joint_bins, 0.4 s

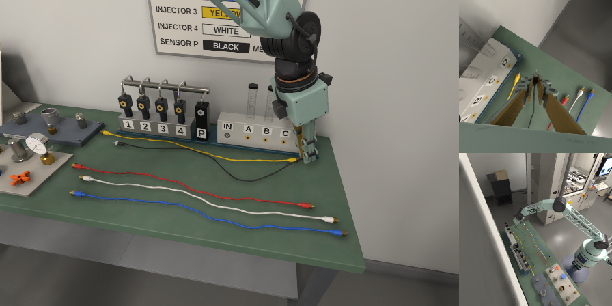R joints 48 53 71 -8 35 23, 737 -825 91, 18 -32 -93, -90 -43 -3, 12. Torso joints 129. Base. Camera 160 -681 508, 78 11 -61, 16 -99 3

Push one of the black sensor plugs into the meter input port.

128 110 162 158 112 50 0 128 128 128 128
